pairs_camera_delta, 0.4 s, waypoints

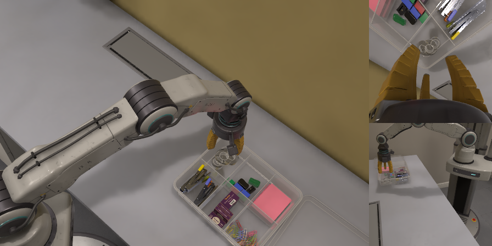R 117 56 1249, -1 49 87, -95 26 -16, 64. Camera 1193, 8 -52 -85

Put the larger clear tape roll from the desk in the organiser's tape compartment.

position x=-38 y=-38 z=-33 rotation rx=+7.8 ry=+8.4 rz=-8.4 grip=+37
